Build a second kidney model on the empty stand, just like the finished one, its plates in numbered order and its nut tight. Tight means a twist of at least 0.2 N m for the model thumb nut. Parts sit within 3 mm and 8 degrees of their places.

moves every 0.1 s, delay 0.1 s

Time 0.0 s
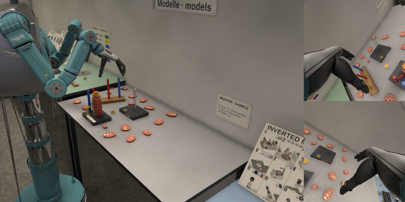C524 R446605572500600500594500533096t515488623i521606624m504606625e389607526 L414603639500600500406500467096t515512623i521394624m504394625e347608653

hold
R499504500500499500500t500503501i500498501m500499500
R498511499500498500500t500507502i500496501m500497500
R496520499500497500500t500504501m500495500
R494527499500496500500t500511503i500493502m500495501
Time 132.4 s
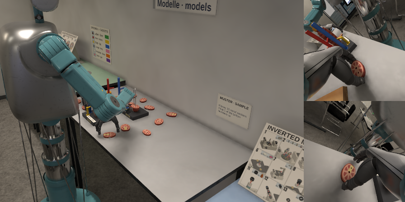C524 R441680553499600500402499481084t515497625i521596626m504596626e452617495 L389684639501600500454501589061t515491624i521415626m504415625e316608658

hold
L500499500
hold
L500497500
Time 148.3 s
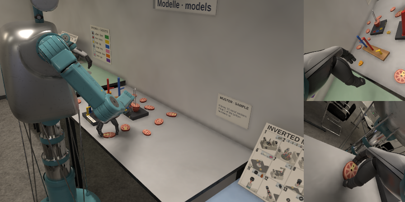C524 R440684554499600500402499481064t515506624i521585626m504584625e451618497 L378631691500600501400500493066t515494624i521413626m504413625e294592654

hold
Rt500512500i500493500m500496500
R499500500
hold
Rm500496499
hold
R500499500
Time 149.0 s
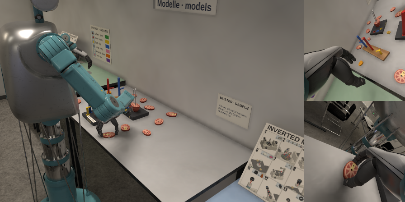C524 R440684554499600500402499481062t515507625i521584626m504584625e451618497 L378631691500600501400500493066t515494624i521413626m504413625e294592654

R500497500
R500496500
R500494500
R501492500
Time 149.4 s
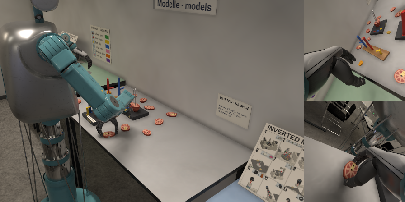C524 R440682554499600500402499481062t515507625i521584626m504584625e451617496 L378631691500600501400500493066t515494624i521413626m504413625e294592654

R501494500
R500498500
hold
hold
R502494504500502501500
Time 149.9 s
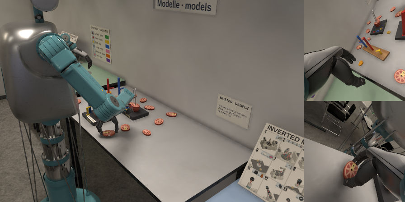C524 R440681554499600500402499481062t515507625i521584626m504584625e452617496 L378631691500600501400500493066t515494624i521413626m504413625e294592654

R505487508500504500500
R507480512500506500500
R508475515500509500500
R510470520500511500500
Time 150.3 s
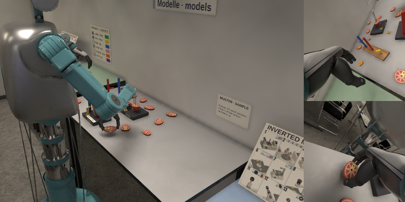C524 R443673559499600500401499490062t515507625i521584626m504584625e454615497 L378631691500600501400500493066t515494624i521413626m504413625e294592654

R512466522500512500500
R512464522500512501500
R513463522500513500500
R513463522500513500500
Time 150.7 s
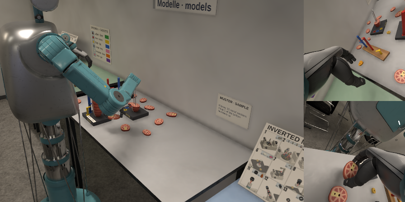C524 R448658568499600500400499508062t515507625i521584626m504584625e458612502 L378631691500600501400500493066t515494624i521413626m504413625e294592654

R512464522500512500500
R512465523500512500500
R513465524500513500500
R513466526500514500500t502511500i499493500
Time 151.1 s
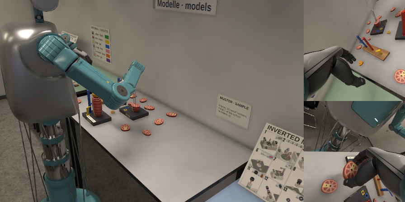C524 R453643578499600500404499527062t515507625i521584626m504584625e462607508 L378631691500600501400500493066t515494624i521413626m504413625e294592654

R513469528500515500500
R516476531500515500500
R518483534501516500500
R518491536501516500500
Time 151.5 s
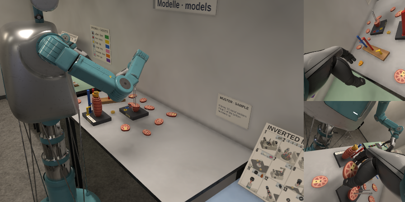C524 R460632591499600500412499547062t516507625i521584626m504584625e464602518 L378631691500600501400500493066t515494624i521413626m504413625e294592654

R519497536500517500500t499511500
R520499536500517500500
R520499536501516499500
R518501534501515499500
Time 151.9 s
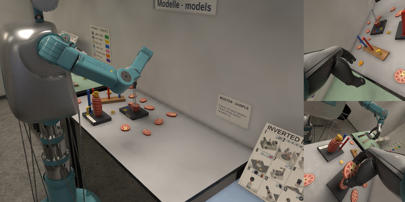C524 R468631606498600500426498567062t515507625i521584626m504584625e463597529 L378631691500600501400500493066t515494624i521413626m504413625e294592654

R516504531500514500500
R512509523500511500500
R507512513501506499500
R503511505501503499500
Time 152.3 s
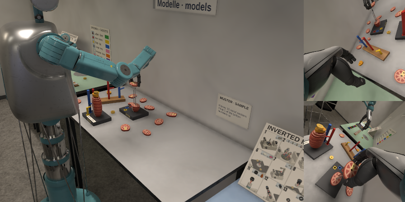C524 R473634616498600501437498578062t515507625i521584626m504584625e462594536 L378631691500600501400500493066t515494624i521413626m504413625e294592654

R501508501
hold
hold
hold
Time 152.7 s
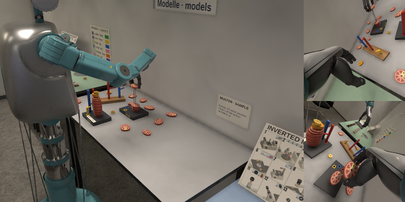C524 R474636617499600501438498579062t515507625i521584626m504584625e461595536 L378631691500600501400500493066t515494624i521413626m504413625e294592654

hold
R500503500500499500500
R500505501499499500500
R500504501
R499502501
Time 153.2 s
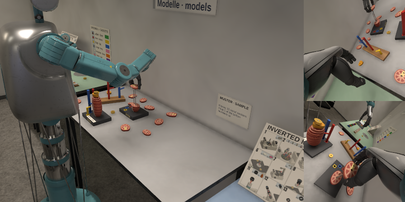C524 R474637617498600500438499578062t515507625i521584626m504584625e461595537 L378631691500600501400500493066t515494624i521413626m504413625e294592654

R499503500
R500503500
R501503500
hold
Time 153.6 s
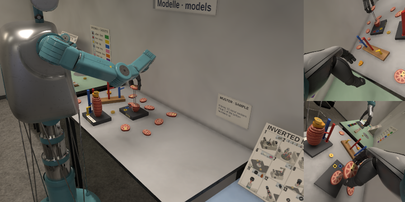C524 R474638617499600500437499578062t515507625i521584626m504584625e460595537 L378631691500600501400500493066t515494624i521413626m504413625e294592654

R500501500
hold
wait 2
R500503500
R500505500500500501500
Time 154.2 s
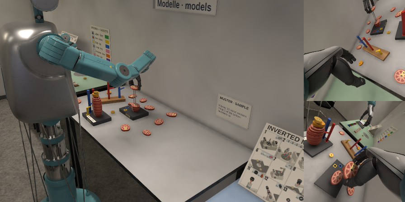C524 R474639617499600500437499578062t515507625i521584626m504584625e460595537 L378631691500600501400500493066t515494624i521413626m504413625e294592654

R500506500
R500505500
R500504500
R500503500
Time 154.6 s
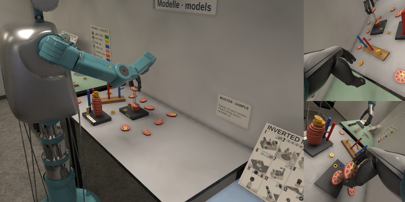C524 R473641617498600500438498578062t515507625i521584626m504584625e460596538 L378631691500600501400500493066t515494624i521413626m504413625e294592654

R500503500
R500504500
R500504500
R499503500
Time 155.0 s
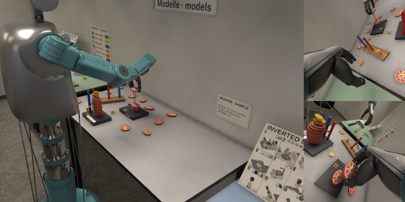C524 R474643617498600500437498578062t515507625i521584626m504584625e459596538 L378631691500600501400500493066t515494624i521413626m504413625e294592654

hold
hold
hold
R501503500
R501506500
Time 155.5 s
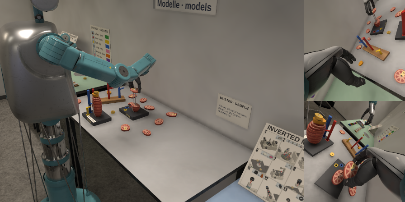C524 R473643617498600500437498578062t515507625i521584626m504584625e459596538 L378631691500600501400500493066t515494624i521413626m504413625e294592654

R500510500
R500514500
R500517500
R500519501
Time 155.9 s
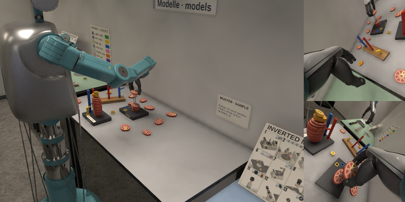C524 R473648617498600500437498578062t515507625i521584626m504584625e458597539 L378631691500600501400500493066t515494624i521413626m504413625e294592654

R500519501
R500516501
R500512500
R500508500
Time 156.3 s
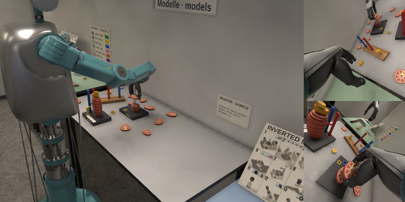C524 R473656617498600500437498578062t515506625i521584626m504584625e456598541 L378631691500600501400500493066t515494624i521413626m504413625e294592654

hold
hold
hold
hold
Rt499506500i500497500m501498500
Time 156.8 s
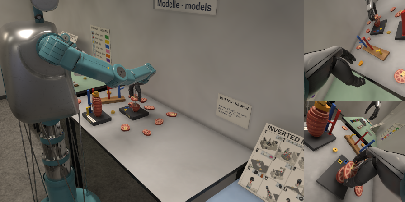C524 R473657617498600500437498578062t515506625i521584626m504584625e455598542 L378631691500600501400500493066t515494624i521413626m504413625e294592654

Rt500499500i500499500m500499500
Ri500501500m500501500
Rt500499500i500502500m500502500
Rt500499500i500503500m500503500
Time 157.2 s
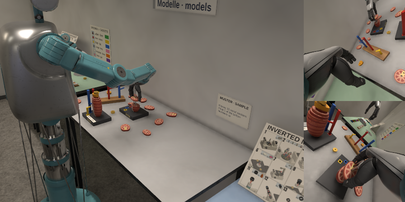C524 R473657617498600500438498578066t515504625i521586626m504585625e456598542 L378631691500600501400500493066t515494624i521413626m504413625e294592654

Rt500498500i500503500m500503500
Rt500492500i500509500m500510500
Ri500509500m500511500
Rm500508500
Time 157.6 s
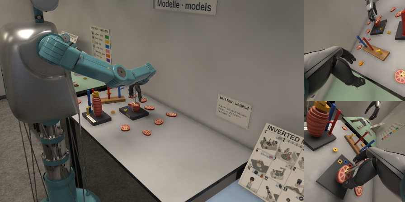C524 R473657617498600500438498578081t515498625i521594626m504594625e456598542 L378631691500600501400500493066t515494624i521413626m504413625e294592654

hold
Ri500501500
hold
R500497500
R500490500
R500481499
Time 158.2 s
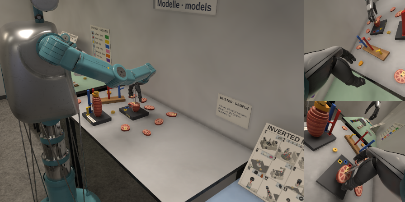C524 R473656617498600500437498578086t515496625i521597626m504597625e456598541 L378631691500600501400500493066t515494624i521413626m504413625e294592654

R501474498
R501468498
R500462499
R500462500
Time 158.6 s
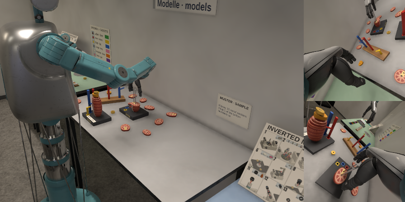C524 R474644617498600500438499578086t515496625i521597626m504597625e459596538 L378631691500600501400500493066t515494624i521413626m504413625e294592654

R500467500e510488497
R501475499
R500481499
R500488500
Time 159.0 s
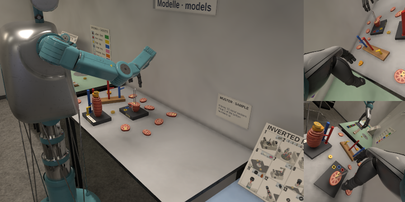C524 R474631616498600500438499578086t515496625i521597626m504597625e463592537 L378631691500600501400500493066t515494624i521413626m504413625e294592654

hold
hold
hold
hold
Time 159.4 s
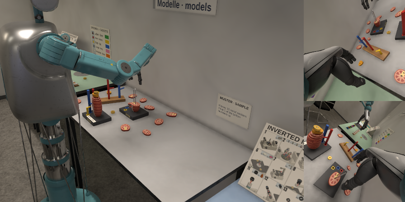C524 R474629616498600500438498578086t515496625i521597626m504597625e463592537 L378631691500600501400500493066t515494624i521413626m504413625e294592654

R500500499 B500500501
R501500498 B500500502
R502500497500501500500 B500500504
R503500496 B500500505
R503500494500502500500 B500500507
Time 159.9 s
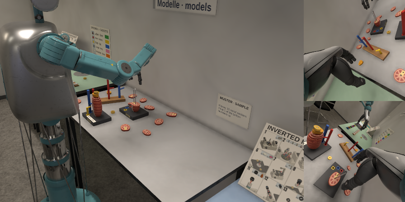C524 R474629616498600500437498578086t515496625i521597626m504597625e463592537 L377631691500600501400500492066t515494624i521413626m504413625e293592653

R503500494500502500500 B500500508
R504500493500502500500 B500500509
R506500492500502500500 B500500510
R506500491500502500500 B500500511
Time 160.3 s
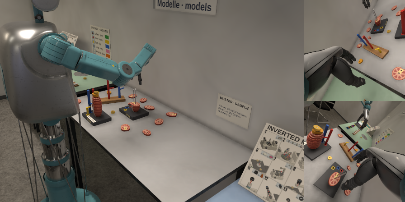C524 R474629616498600500438498578086t515496625i521597626m504597625e465594536 L373631691500600501401500489066t515494624i521413626m504413625e290592651

R506500490500503500500 B500500512
R506500489500503500500 B500500514
R507500488500503500500 B500500515
R507500487500503500500 B500500516
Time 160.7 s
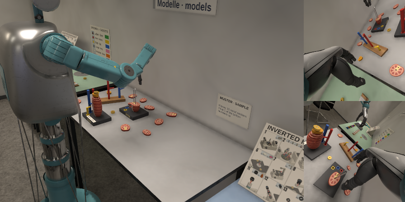C524 R474629616498600500438498578086t515496625i521597626m504597625e467595535 L367631692500600501401500485066t515494624i521413626m504413625e286592648

R508500487500503500500 B500500516
R508501486500504500500 B500500517
R509500485499504500500 B500500519
R509500485499504500500 B500500520
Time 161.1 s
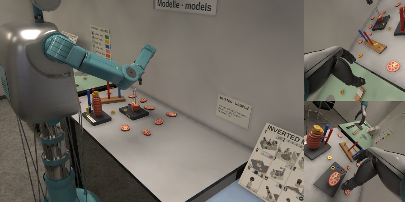C524 R474629616498600500438499578086t515496625i521597626m504597625e469597535 L359631692500600501402500480066t515494624i521413626m504413625e281592643

R509500484500504500500 B500500520
R510500483500504500500 B500500520
R511500483500504500500 B500500521
R510501483500505501500 B500500522
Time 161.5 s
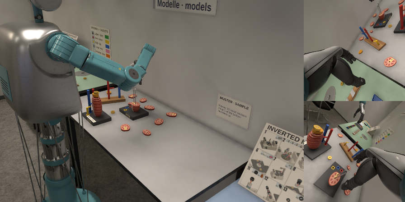C524 R474629616498600500437499578086t515496625i521597626m504597625e472599534 L350631691500600501404500474066t515494624i521413626m504413625e275592638

R510500482500505501500 B500500523
R511500481500505500500 B500499523
R511500481500505500500 B500499523
R512500481500505500500 B500500524
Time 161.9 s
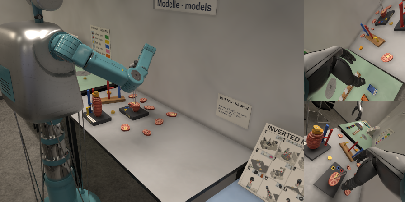C524 R474629616498600500438498578086t515496625i521597626m504597625e475601533 L340631689500600501406500467066t515494624i521413626m504413625e269592631

R511500481500505500500 B500500524
R511500482500505500500 B500500524
R511500481500505500500 B500500524
R511500480499505500500 B500500524
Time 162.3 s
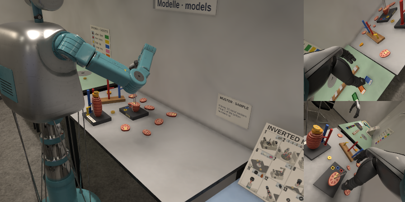C524 R474629617498600501438498578086t515496625i521597626m504597625e478601533 L331631687500600501408501461066t515494624i521413626m504413625e265592625

R512500480499505500500 B500500524
R512501481500505500500 B500500524
R511500481500505500500 B500500524
R511500481500505500500 B500500524
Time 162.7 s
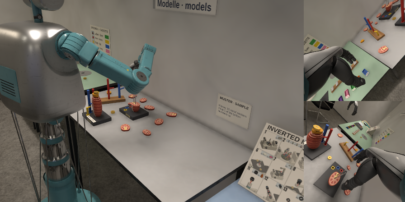C524 R474629616498600500438499578086t515496625i521597626m504597625e482602533 L319631684500600501412501453066t515494624i521413626m504413625e258592615

R511500482500505500500 B500500524
R510500482500504500500 B500500523
R510500482500504500500 B500500522
R511500482500505500500 B500500522
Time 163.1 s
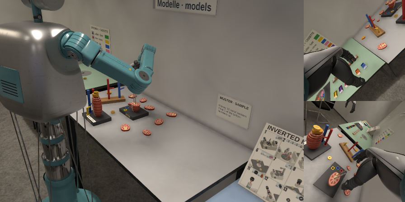C524 R473629616498600500437499578086t515496625i521597626m504597625e484601532 L310631680500600501415501447066t515494624i521413626m504413625e253592607

R511500483500505500500 B500500521
R510500484499504500500 B500499521
R509501484499504501500 B500499520
R509500485500504501500 B500500519
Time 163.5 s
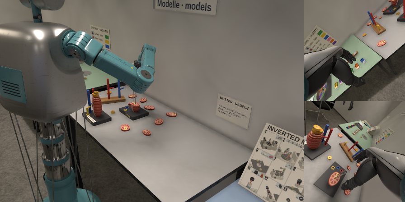C524 R474629616498600500438499578086t515496625i521597626m504597625e487599531 L301631676500600501419500441066t515494624i521413626m504413625e250592600

R509500485500504500500 B500500518
R508500486500504499500 B500500518
R508500487500503500500 B500500517
R508500488500503500500 B500500515
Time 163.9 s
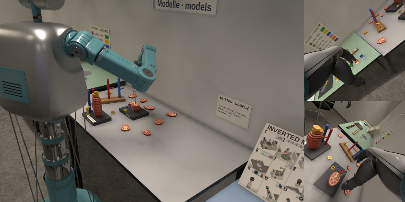C524 R474629617498600500438499578086t515496625i521597626m504597625e489597531 L294631672500600501422500437066t515494624i521413626m504413625e247592593

R507500489500503500500 B500500514
R506500489500503500500 B500500514
R506500490500502500500 B500500513
R505500491500502500500 B500500511
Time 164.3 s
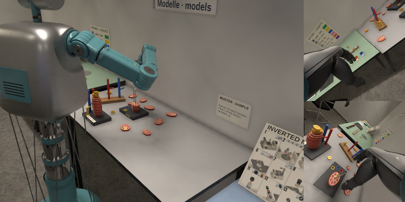C524 R474629617498600500437499578086t515496625i521597626m504597625e491595530 L289631669500600501425500434066t515494624i521413626m504413625e246592588

R505500492500502500500 B500500509
R504500493500502500500 B500500508
R503500494 B500500508
R503500496500501500500 B500500507
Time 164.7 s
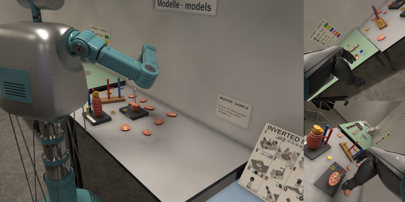C524 R474629617498600501437498578086t515496625i521597626m504597625e492593529 L286631667500600501427500432066t515494624i521413626m504413625e245592585

R503501496499501500500 B500500505
R502500497 B500500503
R501500498500501500500 B500500502
hold
